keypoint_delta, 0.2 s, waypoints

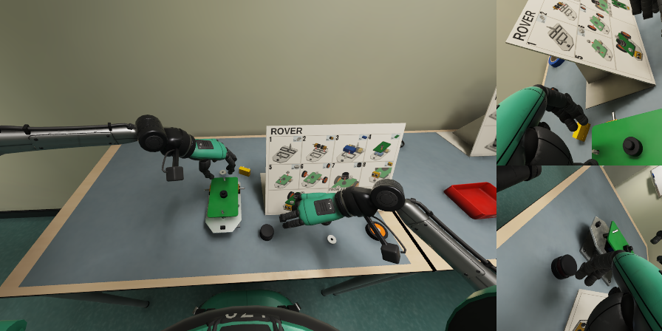R 154 459 206, -7 96 27, -99 -5 -9, 80, tips 15 -1 124, 24 94 125, 6 94 126, -10 40 66, -21 39 60. L -84 385 328, 5 99 12, -91 10 -41, 42, tips 15 -19 124, 24 -75 126, 6 -76 126, -10 -41 64, -22 -40 57. Base. Head -2 42. Camera 1341, 0 73 68, 100 0 0

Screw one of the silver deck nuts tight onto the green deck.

R500500500t500500500i500500500m500500500r500500499l500500500 L496500520506502495495493528t500500500i500500500m500500500r500500501l500500501 B500500500
